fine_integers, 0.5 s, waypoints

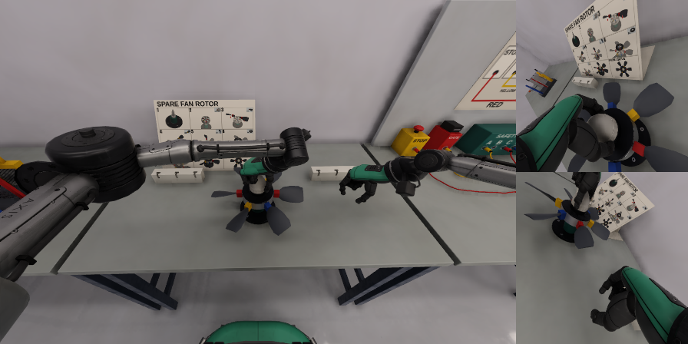R 468 -299 102, -1 0 -100, 70 71 -1, 20, tips 15 23 124, 16 71 126, 6 44 74, -10 40 66, -21 39 60. L 488 -1 132, 0 -1 -100, -60 -80 1, 47, tips 15 -17 124, 24 -78 126, 6 -79 125, -10 -40 59, -21 -41 53. Base. Head 0 39. Camera 118 0 536, 73 0 -69, 0 -100 0
46830,-29910,10188,-11934,-28993,56,1958,1506,2267,12447,1561,7070,12568,602,4379,7403,-957,4014,6595,-2096,3880,5974,48787,-84,13240,29740,-9911,-20,4679,1535,-1668,12443,2353,-7832,12567,586,-7861,12523,-973,-4012,5945,-2117,-4062,5348,0,0,0,9,6814

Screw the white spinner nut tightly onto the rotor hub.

46818,-29902,10192,-11934,-28995,58,1958,1527,2242,12381,1554,7083,12497,597,4400,7373,-963,4033,6594,-2072,3870,5971,48804,-93,13090,27120,-15757,-43,3191,1628,-3422,12142,2272,-6941,12421,593,-6974,12324,-975,-4122,5732,-2128,-4159,5115,0,12,2,14,6813
